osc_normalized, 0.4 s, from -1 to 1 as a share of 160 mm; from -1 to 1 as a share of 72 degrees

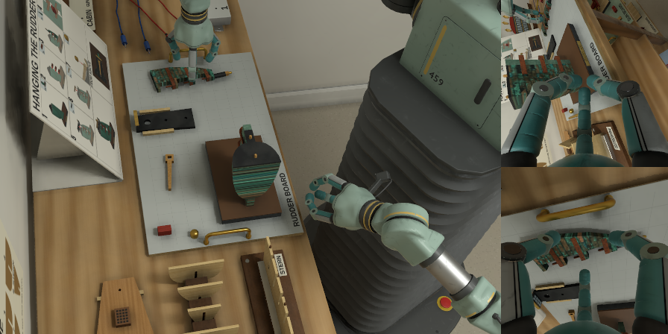R 329 -538 55, 0 0 -100, -41 91 0, 72, tips 0 -44 147, 38 22 147, -38 22 147. L 345 -62 100, 6 -83 -55, -73 34 -60, 9, tips 0 12 146, 11 -6 147, -11 -6 147. Base. Camera 975 382 1215, -41 -42 -81, -80 60 9

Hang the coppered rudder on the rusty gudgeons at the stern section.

[0.003, 0.012, -0.122, 0.001, 0.000, -0.008, -0.02, 0.000, 0.000, 0.000, 0.000, 0.000, 0.000, 0.000, 0.000, 0.000, 0.000, 0.000, 0.000, 0.000, 0.000, 0.000, 0.87, 0.000, 0.000, 0.000, 0.000, 0.000, 0.000, 0.000, 0.000, 0.000, 0.000, 0.000, 0.000]
